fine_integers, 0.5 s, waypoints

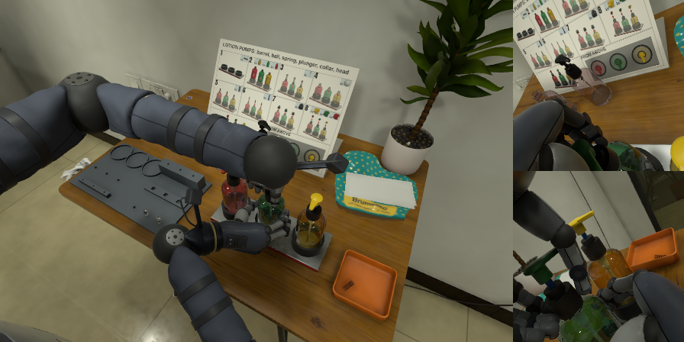R 495 -79 82, 93 -12 -35, -13 -99 0, 53, tips 16 13 124, 23 80 126, 6 81 125, -10 42 56, -22 41 51. L 497 -79 140, 0 0 -100, -91 -41 0, 26, tips 20 -26 125, 21 -69 126, 3 -64 126, -13 -59 121, -27 -62 110. Base. Camera 136 -197 604, 64 27 -72, 37 -93 -1
49456,-7885,8249,25129,-1708,17508,5297,1576,1259,12424,2329,8043,12552,615,8070,12514,-1016,4241,5606,-2180,4140,5132,49698,-7945,13978,26414,-16987,-21,2574,2042,-2564,12451,2081,-6851,12627,314,-6425,12578,-1295,-5902,12127,-2728,-6153,10962,0,0,0

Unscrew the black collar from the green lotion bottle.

49414,-7883,8381,25111,-1651,17489,3815,1941,5572,11108,2226,5821,12058,610,5799,11920,-1064,4197,5641,-2108,4052,5214,49662,-7965,13871,14848,-27608,-104,5286,1585,-1274,12390,2081,-8040,12539,412,-8132,12483,-1300,-8034,12139,-2786,-8301,10890,25,-5,-2
